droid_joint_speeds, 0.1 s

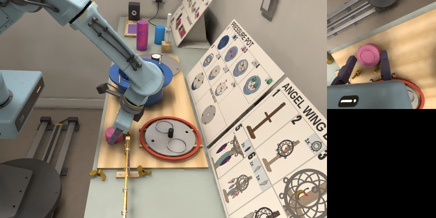R joints 31 48 20 93 -40 80 -16, 514 -157 38, -41 8 -91, 18 98 1, 62. Torso joints 448. Base. Camera 565 -737 549, 11 79 -60, 99 -8 8

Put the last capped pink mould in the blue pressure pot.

[0.01, 0.01, 0.00, 0.01, 0.00, -0.02, 0.00, 0.15, 0.000, 0.000, 0.000, 0.00]
